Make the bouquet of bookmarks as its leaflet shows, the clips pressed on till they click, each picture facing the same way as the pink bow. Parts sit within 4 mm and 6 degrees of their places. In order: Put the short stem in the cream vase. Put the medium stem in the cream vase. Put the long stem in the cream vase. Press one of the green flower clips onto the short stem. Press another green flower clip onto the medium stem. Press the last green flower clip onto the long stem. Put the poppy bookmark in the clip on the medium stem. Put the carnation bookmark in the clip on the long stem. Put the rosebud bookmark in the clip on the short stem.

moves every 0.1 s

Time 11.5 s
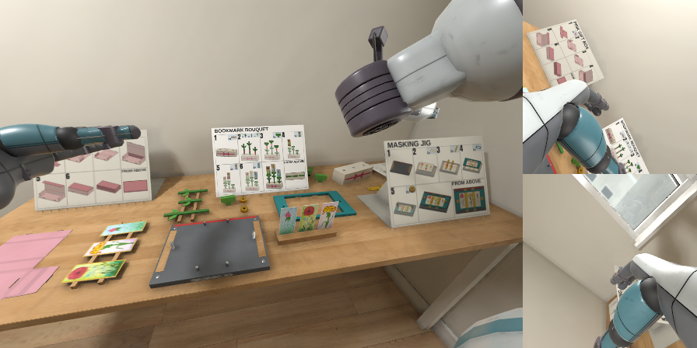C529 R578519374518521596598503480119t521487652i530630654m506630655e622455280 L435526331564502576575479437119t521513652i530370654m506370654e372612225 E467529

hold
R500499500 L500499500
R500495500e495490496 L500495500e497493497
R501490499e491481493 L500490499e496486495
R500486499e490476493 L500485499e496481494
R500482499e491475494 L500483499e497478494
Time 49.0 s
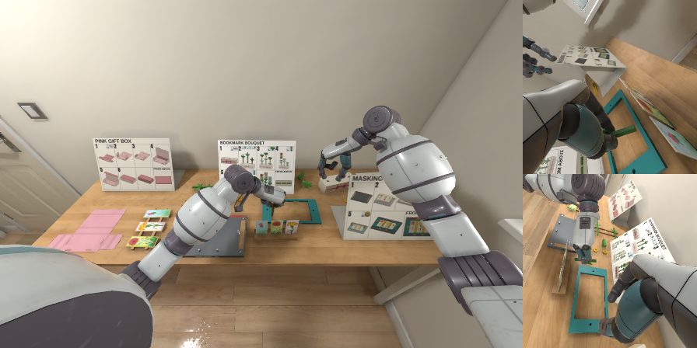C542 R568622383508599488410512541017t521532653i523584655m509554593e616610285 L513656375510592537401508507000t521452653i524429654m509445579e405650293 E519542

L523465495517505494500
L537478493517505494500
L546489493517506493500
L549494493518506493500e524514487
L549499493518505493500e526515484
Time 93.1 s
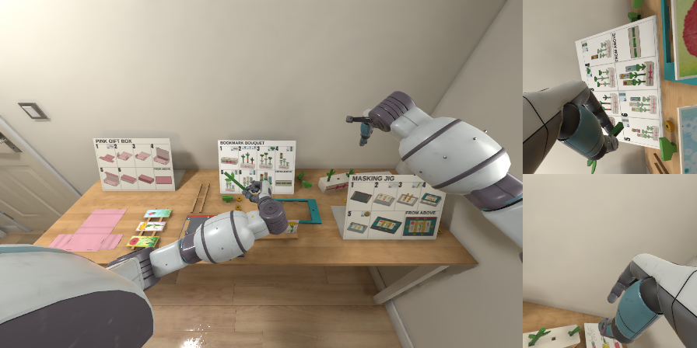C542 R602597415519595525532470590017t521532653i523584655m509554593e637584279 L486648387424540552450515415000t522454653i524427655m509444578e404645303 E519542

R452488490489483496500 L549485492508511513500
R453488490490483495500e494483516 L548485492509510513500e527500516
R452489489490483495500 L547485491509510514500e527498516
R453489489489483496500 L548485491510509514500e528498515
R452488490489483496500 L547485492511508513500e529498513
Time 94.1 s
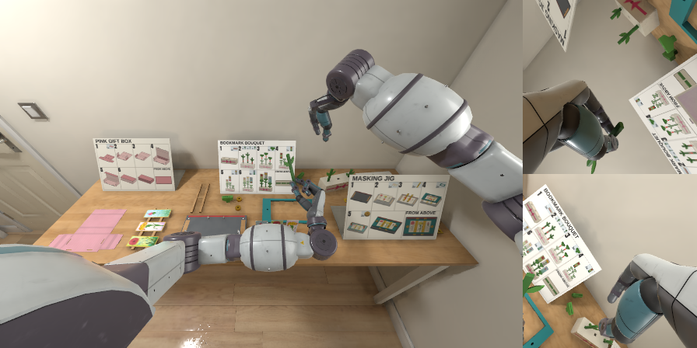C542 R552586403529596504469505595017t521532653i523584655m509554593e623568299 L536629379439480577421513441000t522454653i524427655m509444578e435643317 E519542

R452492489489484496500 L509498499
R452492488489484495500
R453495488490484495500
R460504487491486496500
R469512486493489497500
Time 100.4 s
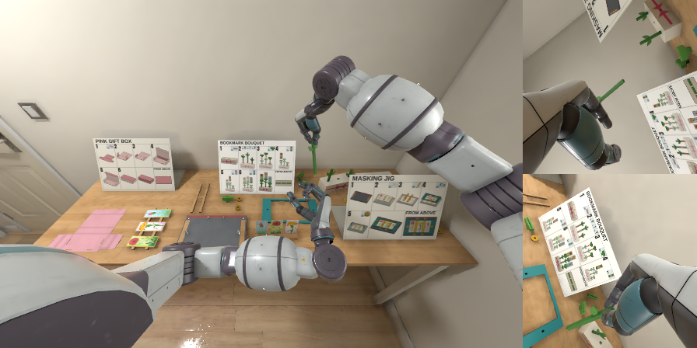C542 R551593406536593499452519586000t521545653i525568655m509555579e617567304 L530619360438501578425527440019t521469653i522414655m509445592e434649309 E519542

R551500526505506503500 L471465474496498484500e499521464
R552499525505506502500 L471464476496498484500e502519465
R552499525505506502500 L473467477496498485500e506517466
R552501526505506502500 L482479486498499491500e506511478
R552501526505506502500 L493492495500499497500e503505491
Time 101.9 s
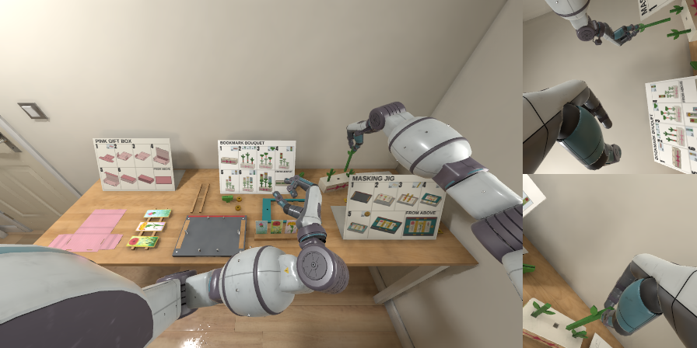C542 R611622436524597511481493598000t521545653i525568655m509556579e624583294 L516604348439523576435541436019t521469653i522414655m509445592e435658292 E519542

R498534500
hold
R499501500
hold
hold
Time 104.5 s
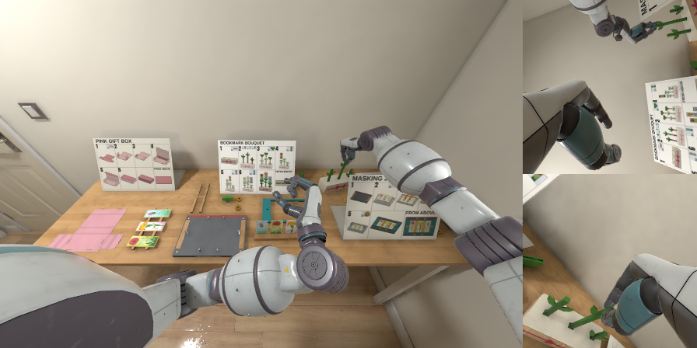C542 R609643437521597515481489598000t521545653i525568655m509556578e621592292 L516604348439523576435541436019t521469653i522414655m509445592e435658292 E519542

R500505500
R499506500
R499507500
R500506500
R500505500
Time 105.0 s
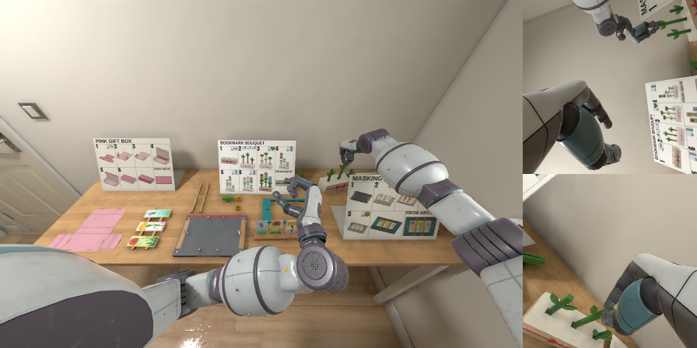C542 R609646437522597515481489598000t522545653i525568655m509556578e620593292 L516604348439523576435541436019t521469653i522414655m509445592e435658292 E519542

R500504500
R500504500
R500503501
R500503501
R500504500
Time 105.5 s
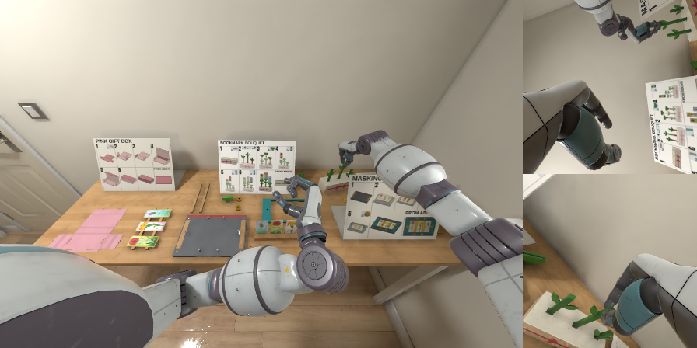C542 R609647438521597515481489598000t521545653i525568655m509556578e620594292 L516604348439523576435541436019t521469653i522414655m509445592e435658292 E519542

R501505500
R500500500
hold
R501501500
hold
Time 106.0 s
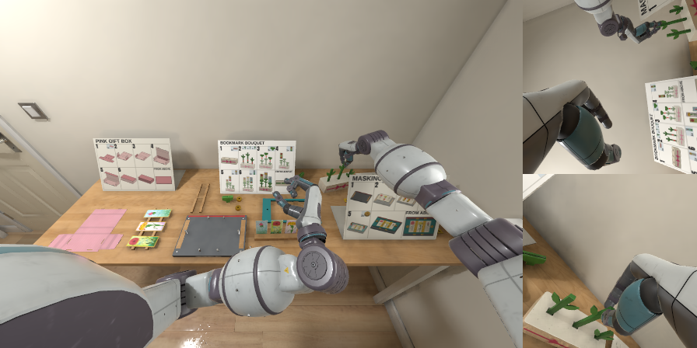C542 R609647438522597515481489598000t521545653i525568655m509556578e620594292 L516604348439523576435541436019t521469653i522414655m509445592e435658292 E519542

hold
hold
Rt503512497i502488496
Rt502505499i501495499
Rt500499500i500501500
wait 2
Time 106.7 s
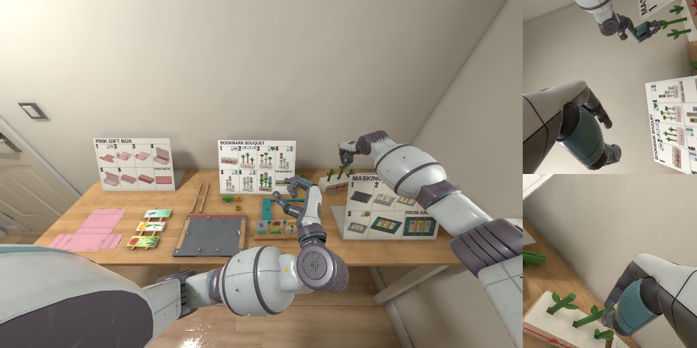C542 R609648437521597515481489598000t521544653i525570655m509556578e620594292 L516604348439523576435541436019t521469653i522414655m509445592e435658292 E519542

Rt500499500i500501500
Rt500498500i499502500
Rt500494500i499507500m500499502
Rt500491500i498510500m500498507
Rt500489500i498512500m500499505
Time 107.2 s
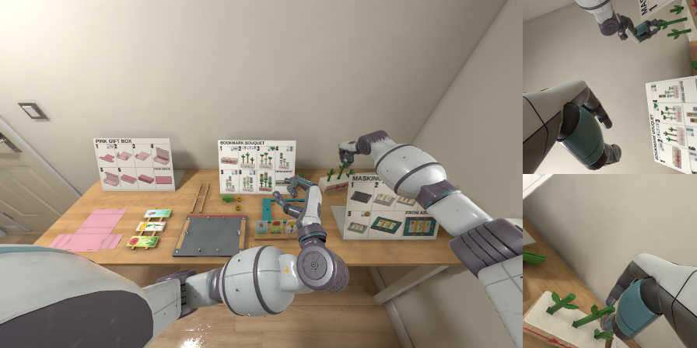C542 R609648438522597515481489598010t521536653i523578655m509555583e620594292 L516604348439523576435541436019t521469653i522414655m509445592e435658292 E519542

Rt500493500i499508500m500499509
Rt500497500
Rm500500506
hold
Rm499500503
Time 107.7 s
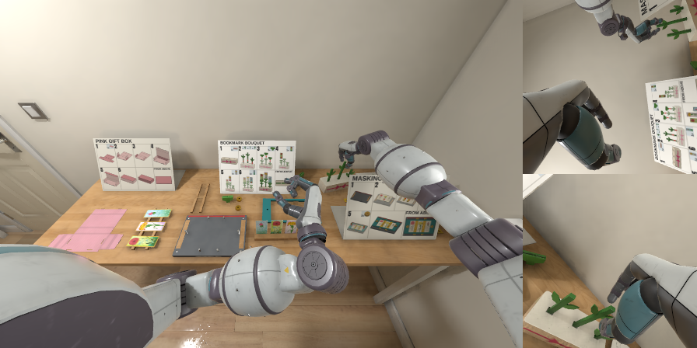C542 R609648438522597515481489598017t521531653i523584655m509554591e620594292 L516604348439523576435541436019t521469653i522414655m509445592e435658292 E519542

R499495499500501500500
R497489499500502500500
R493478498500503500500
R489470497499503500500
R476473496499507500500
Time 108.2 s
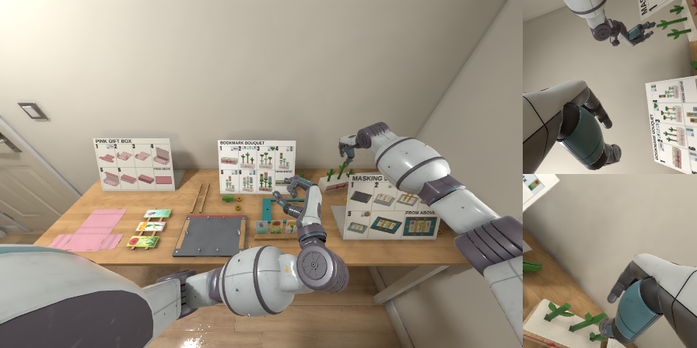C542 R607639437522597514485489598017t521531653i523584655m508554593e621592292 L516604348439523576435541436019t521469653i522414655m509445592e435658292 E519542

R459485496499512500500
R461496497499511499500
R480499499499506499500
hold
hold
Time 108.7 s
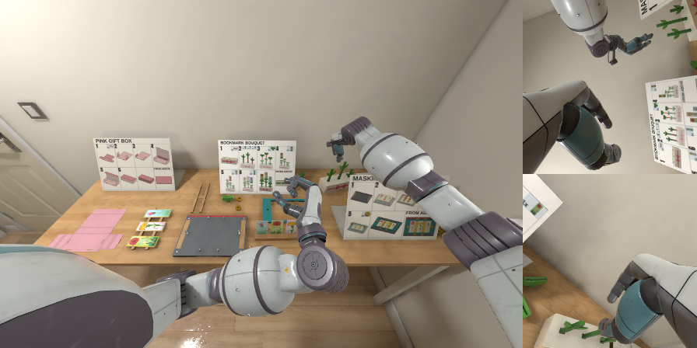C542 R594635435524597509498491600017t521531653i523584655m508554593e617592295 L516604348439523576435541436019t521469653i522414655m509445592e435658292 E519542

hold
hold
hold
R499500501
hold
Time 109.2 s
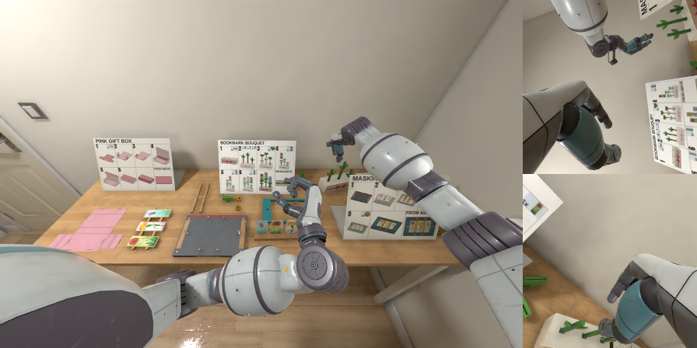C542 R594635435524597509498491600017t521531653i523584655m508554593e617592295 L516604348439523576435541436019t521469653i522414655m509445592e435658292 E519542

hold
hold
Rt500498501i500504501m500500502
Rt500487502i500517502m500501516
Rt500471502i502527502m498521544
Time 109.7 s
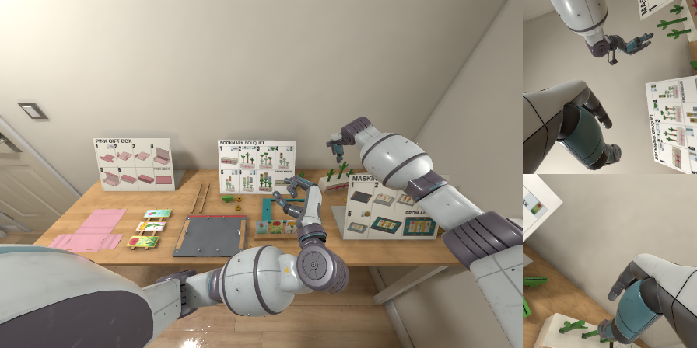C542 R594635435524597509498491600024t521528654i523591656m508553598e617592296 L516604348439523576435541436019t521469653i522414655m509445592e435658292 E519542

Rt501467500i505535498m497560556
Rt501468496i507525497m498570540
Ri505517496m500545516
Rm501523501
Ri501504499m500510499
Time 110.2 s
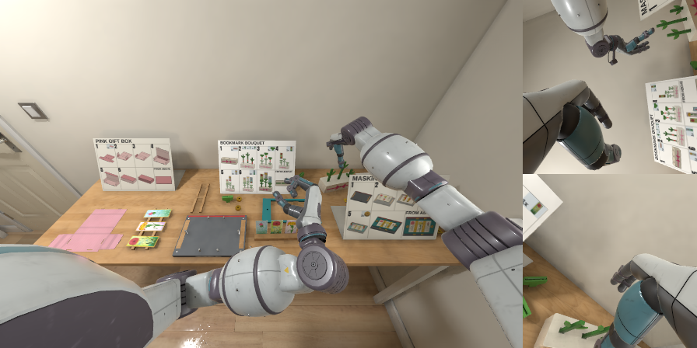C542 R594635435524597509498491600119t522487652i530629653m506625655e617592296 L516604348439523576435541436019t521469653i522414655m509445592e435658292 E519542

Rt500499500
Rm500503500
hold
hold
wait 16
R480500498499505500500t500506501i500496501m500499500e492499506 L488505509496499493500
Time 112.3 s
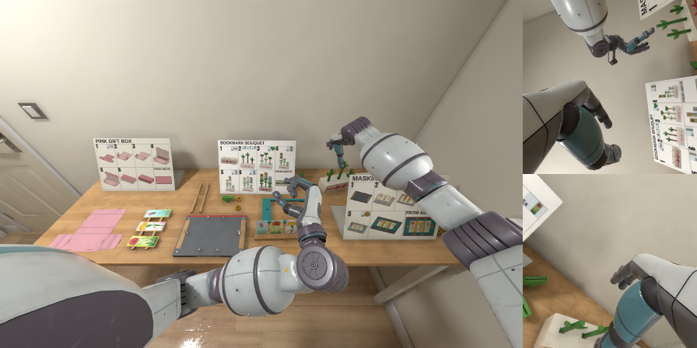C542 R594635435524597509498491600119t522486652i530630653m506630655e617592295 L516604348439523576435541436019t521469653i522414655m509445592e435658292 E519542

R461501497499510500500t500509502i500491502m500496500e482502513 L476511518493498486500
R451507497499513499500t500511501i500489501m500492500e475507516 L469513522492498483500
R455517497499513499500t500511500i500489500m500490500e472511515 L468513522491498483500
R467530498499513499500t500511500i500490500m500490500e471514512 L470513522491498483500
R479538499499513499500t499510500i500490500m500490500e471515510 L472512522492497483500
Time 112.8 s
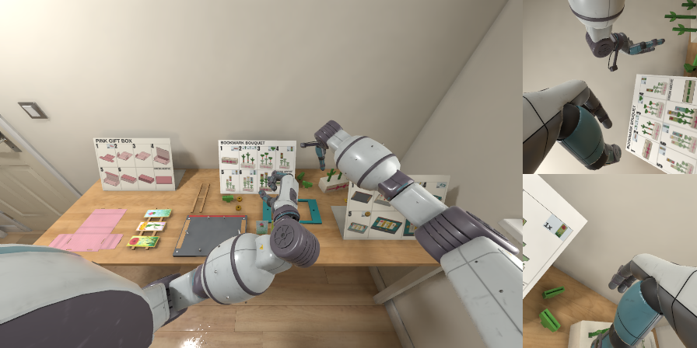C542 R576640433525597503517492598097t522500653i530616655m506621655e606596302 L504611357445547569449546428019t521469653i522414655m509445592e426658288 E519542

R486548498498513499500t499510500i500489500m500489500e471518508 L471514521491497483500
R488548499498512499500t500511500i500489500m500489500e471518507 L470513522491498483500
R490546500499511499500t500511500i500489500m500489500e471516506 L469512522492498483500
R492543500500509499500t500510500i500490500m500489500e474514504 L469513522492497483500
R496528500500505499500t500509500i500489500m500489500 L469514522492497483500
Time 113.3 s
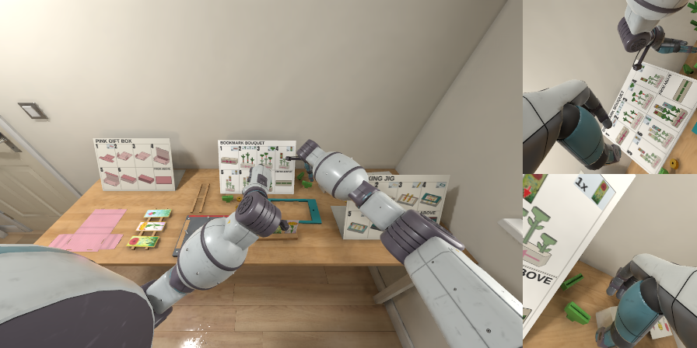C542 R569664433525597495538495592064t521517653i530599655m506604655e590605305 L489619369461572557467547418019t521469653i522414655m509445592e414658282 E519542

R499511500t500508500i500489500m500489500 L470514522492498484500
Rt500509500i500495500m500489500 L470514522492498484500
R500500499500500500500t500502500i500496500m500495500 L469515522492498483500
Rt500503500m500495500 L468515522492498483500
R500500500t500501500i500498500m500499500 L468515522492497483500e487498491
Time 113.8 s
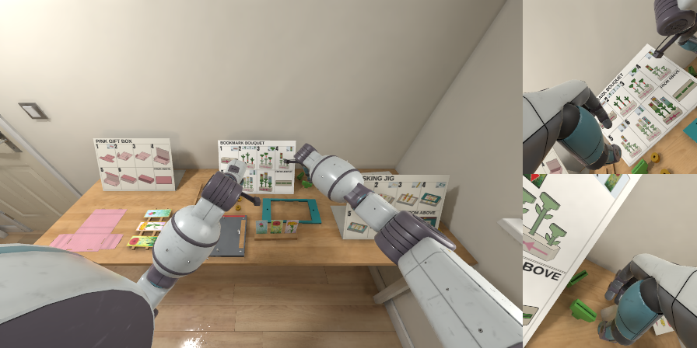C542 R568669433526596494541495591040t521527653i530587655m506589655e588606306 L472628381486590541486539409019t521469653i522414655m509445592e406658275 E519542

Rt501506499i500495499m500497499 L469515523492497483500
Rt500502500i500500499m500499500 L469515523492497483500
R500499501i500501500 L469514522492498483500
L468516522492498483500
L468518522491497484500
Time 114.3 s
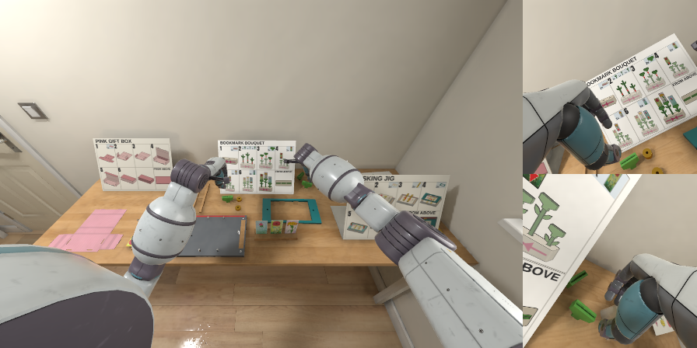C542 R568669433526596494541495591036t521530653i530586654m506587655e588606306 L457637392514596526500526403019t521469653i522414655m509445592e401657272 E519542

L468518522492497484500
L469518522492497483500
L470520521492497484500
L473523519493497485500
L477526516494498488500
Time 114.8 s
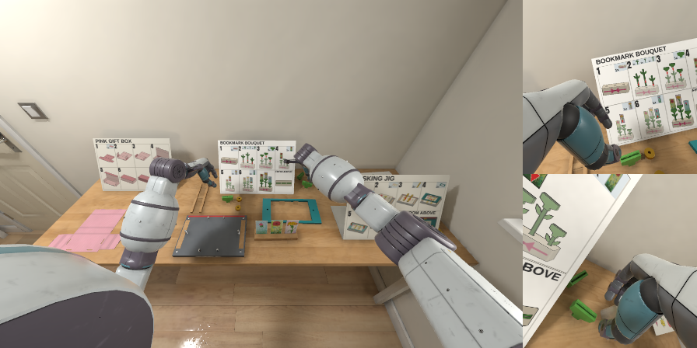C542 R568669433526596494541495591036t521530653i530586655m506587655e589606306 L443646402538592513509510401019t521469653i522414655m509445592e401656273 E519542

L486518510496499493500
L495506504
hold
hold
hold
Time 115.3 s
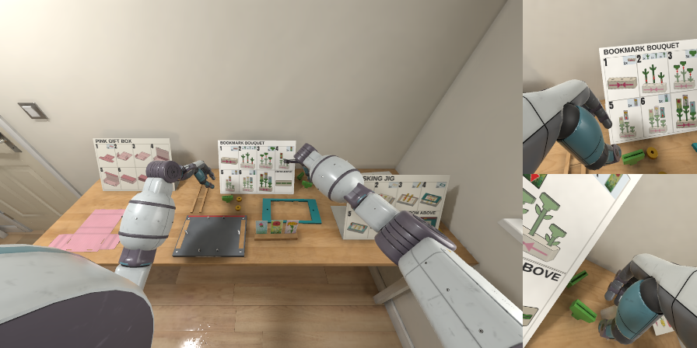C542 R568669433526596494541495591036t521530653i530586655m506587655e588606306 L439651406546588509511504401019t521469653i522414655m509445592e400656273 E519542

hold
R490510505
R482520508
R484525507
R493522504501500500500
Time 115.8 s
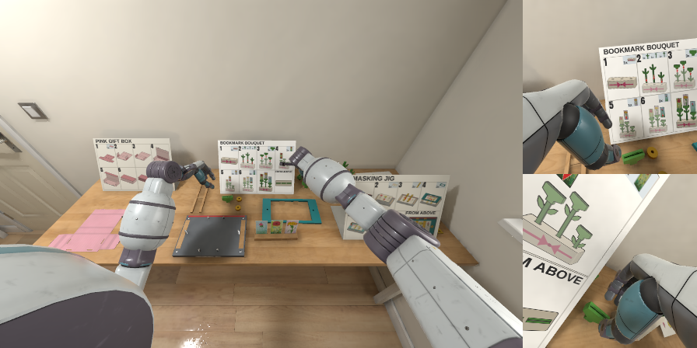C542 R563675435526596493541495591036t521530653i530586655m506587655e581607308 L439652405546588509511504401019t521469653i522414655m509445592e401656273 E519542

R499518501
R502516499
R502511499
R500508500
R499505500
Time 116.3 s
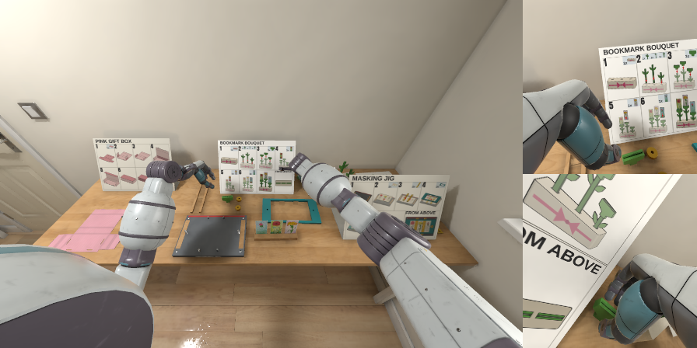C542 R563683435525597494541495591036t521530653i530586654m506587655e578609307 L439651406546588509511505401019t521469653i522414655m509445592e400656273 E519542

hold
hold
Rt500502500i500499500m500498500
Rt500506500i500495500m500495500
Rm500495500
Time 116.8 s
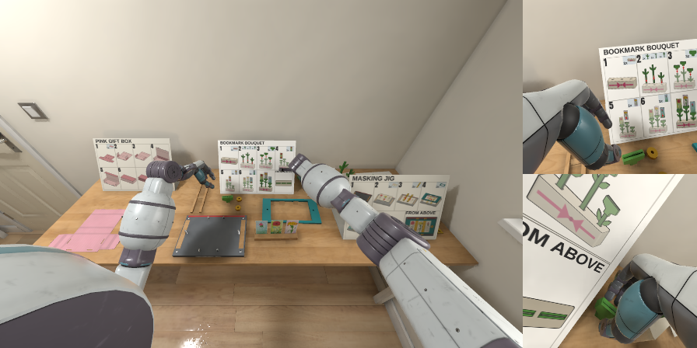C542 R563683435525597494541494591034t521531653i530585655m506585655e578610307 L439651406546588509511505401019t521469653i522414655m509445592e401656273 E519542

Rt500505500i500495500m500495500
Rt500505500i500495500m500495500
Rt500504500i500495500m500495500
Rt500505500i500495500m500495500
Rt500505500i500495500m500495500
